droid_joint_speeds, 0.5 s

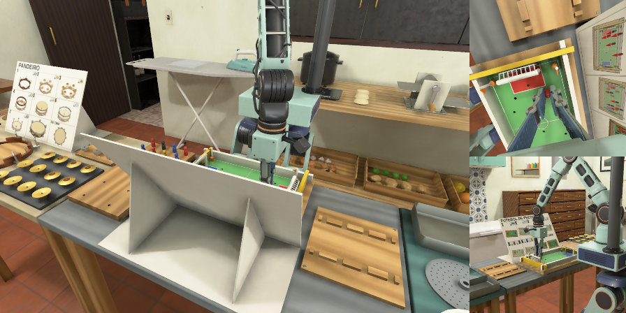R joints -6 33 13 119 -14 29 -60, 431 127 871, 1 1 -100, 100 0 1, 13. Torso joints 380. Base. Camera 960 274 1296, -79 -36 -50, -42 91 1

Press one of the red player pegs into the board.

[-0.01, 0.02, -0.01, 0.00, -0.01, -0.02, 0.01, 1.00, 0.000, 0.000, 0.000, 0.000]
